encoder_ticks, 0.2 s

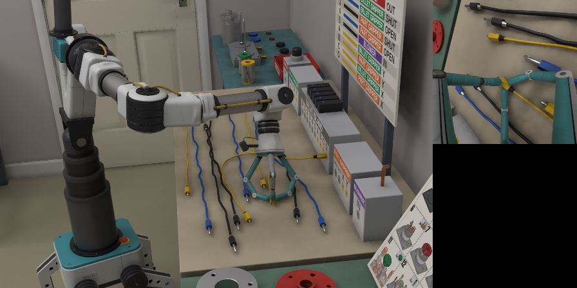R joints 78 89 -77 92 -120 98 117, 385 -689 -11, -22 -49 -85, 35 77 -53, 15, tips 0 -14 166, 13 6 166, -13 6 165. Torso joints 251. Base. Camera -250 -1905 877, 33 83 -45, 91 -40 -6
2935,3058,1170,3090,687,3165,3379,15,0,-14,166,13,6,166,-13,6,165,251,0,0,2048

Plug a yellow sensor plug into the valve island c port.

2941,3061,1179,3096,685,3178,3373,0,0,-11,165,10,5,165,-10,5,164,251,0,0,2048
